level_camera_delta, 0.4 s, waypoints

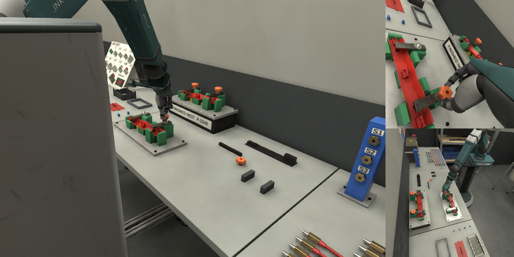R -98 353 884, 0 100 0, 28 0 96, 11, tips 10 29 124, 19 67 125, 7 43 72. Base. Camera 445, 1 42 91, 100 -3 0

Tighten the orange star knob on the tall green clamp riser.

R500499500500500500506t508495500i495505500m500500500 B500500500
